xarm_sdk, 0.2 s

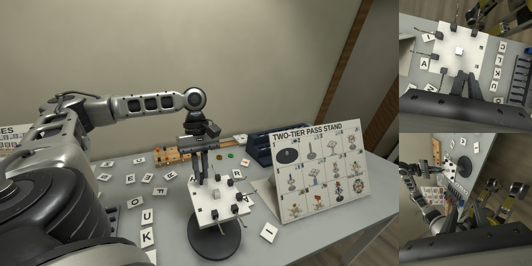R 304 -108 1131, -17 68 -71, 18 -68 -71, 36. L 329 315 955, -14 -31 -94, -91 42 0, 13. Base. Head 48 29. Camera 101 68 1277, 58 65 -49, 74 -67 0
right.set_servo_cartesian([303.9, -107.6, 1131.4, -135.0, -0.2, 14.4])
right.set_gripper_position(277)
left.set_servo_cartesian([329.5, 315.3, 955.0, 180.0, -20.2, -114.7])
left.set_gripper_position(99)
base.move(0.0, 0.0, 0.0)
head.move(48.1, 29.0)

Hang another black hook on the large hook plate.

left.set_servo_cartesian([329.5, 315.3, 948.0, 180.0, -20.2, -114.8])
left.set_gripper_position(0)
base.move(0.2, 0.0, 0.0)
